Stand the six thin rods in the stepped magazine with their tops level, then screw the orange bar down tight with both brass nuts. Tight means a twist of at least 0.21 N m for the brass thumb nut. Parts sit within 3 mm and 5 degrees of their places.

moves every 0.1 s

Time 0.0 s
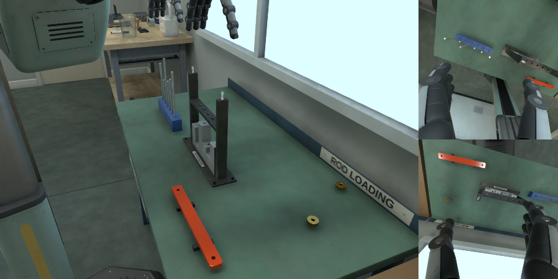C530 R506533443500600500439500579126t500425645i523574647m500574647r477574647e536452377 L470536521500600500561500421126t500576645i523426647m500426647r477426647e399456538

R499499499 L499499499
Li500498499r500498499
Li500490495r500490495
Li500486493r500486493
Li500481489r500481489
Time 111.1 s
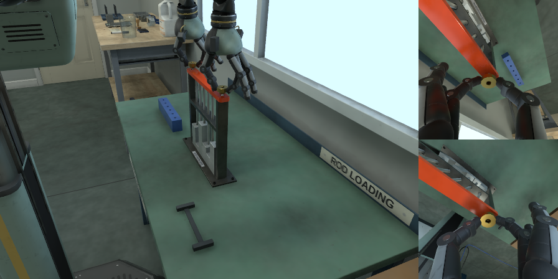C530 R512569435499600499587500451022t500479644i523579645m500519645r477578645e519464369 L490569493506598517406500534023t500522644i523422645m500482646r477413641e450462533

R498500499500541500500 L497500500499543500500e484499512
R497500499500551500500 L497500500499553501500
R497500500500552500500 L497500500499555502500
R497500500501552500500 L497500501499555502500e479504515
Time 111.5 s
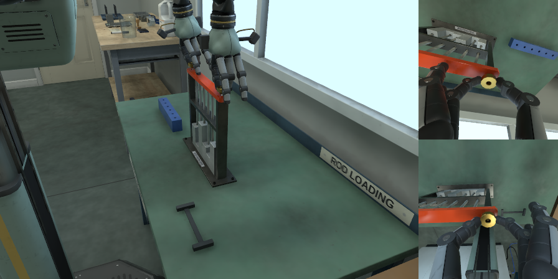C530 R512569435499600500530500404022t500479644i523579645m500519645r477578645e521468368 L490569494514599507458500591023t500522644i523422645m500482646r477413641e441462539

R497500500501552500500e503509497 L497500501499554502500
R497500500500552500500e499498502 L498500501500554502500e485514514
R497500501500553500500e499497503 L498500501501556502500
R497500501500553500500 L498500502501556502500
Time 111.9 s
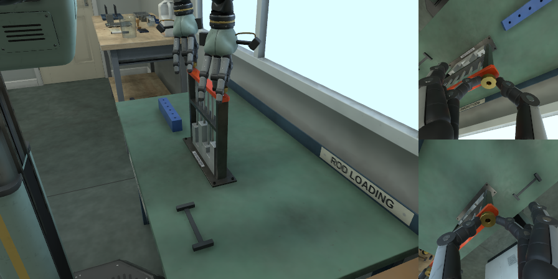C530 R511569435500600500453500412022t500479644i523579645m500519645r477578645e521469368 L490569494512599495538500593023t500522644i523422645m500482646r477413641e434465545

R498500500501552500500e500502502 L498500501501554502500
R498500501501553500500e499497502 L498500501501555501500e502506501
R498500501500552500500 L498500502502555501500m500528487
R498500501500552501500e501504501 L498500502502555501500
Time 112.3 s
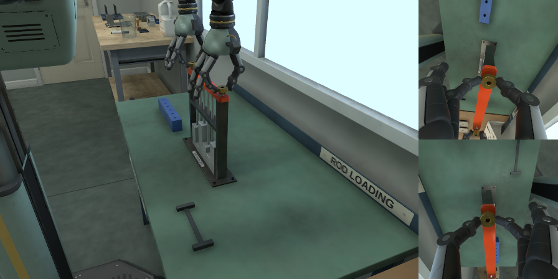C530 R512569436500600500404501471022t500479644i523579645m500519645r477578645e521469368 L490569494504599490594500535023t500522644i523422645m500482646r477413641e434467545

R498500501501552500500e499497502 L499500501502555501500
R498500501501553500500 L499500501503555500500e513502494
R499500501500552500500e501503502 L499500501503555499500
R499500501500553500500t500523491i500499500m500467482e499498503 L499500501502556499500t500481493m500527488
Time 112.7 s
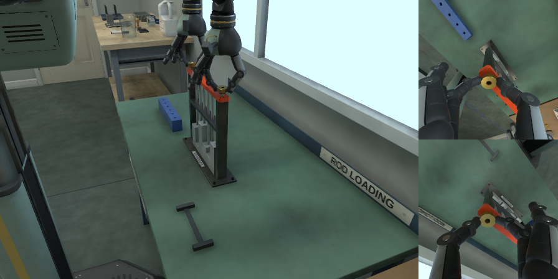C530 R512569436501600500412500547022t500478644i523579645m500518645r477578645e521469368 L490569494497600493589500455023t500522644i523422645m500482646r477413641e439465542

R499500501500553500500e499498503 L499500502502555499500
R499500501500553500500 L499500502502555499500e510496492
R499501500500552500500e500500503 L499500501502554499500m500526488e508504497
R499501500500553500500t500523491m500468484e499498502 L499500501501555498500t500481493m500525489
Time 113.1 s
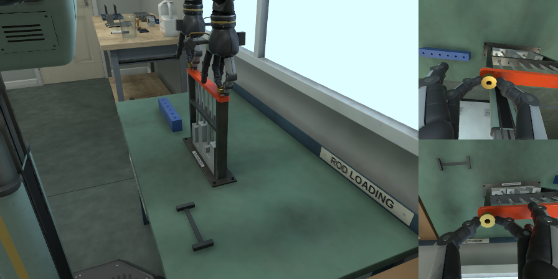C530 R512569436501600500463500593022t500478644i523578645m500518645r477578645e521469369 L490569494495600498537500407023t500523645i523422645m500482646r477413641e443464539

R499500500500552500500 L499500501500555498500t500482493
R499500500500553500500e500500501 L499500501500556498500m500524490
R499501500501551500500e499497502 L499500500500553498500
R498501500500543500500 L499500500500545498500
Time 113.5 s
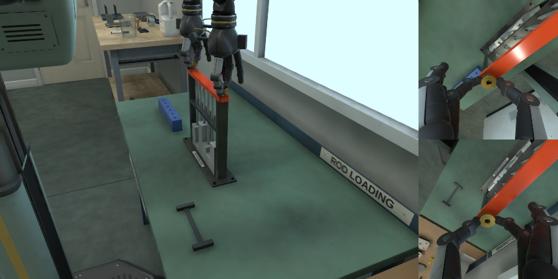C530 R513569436501600499547500588023t500478644i523578645m500518645r477578645e520468369 L490569494498600501450500414023t500522645i523422645m500482646r477413641e443461538

R498500500500535500500 L499500501500536499500
R499500500500531500500 L500500500499533499500e501483489
R499500500500522500500 L499500500499524499500e502474482
R498500500501511500500 L499500501500511499500
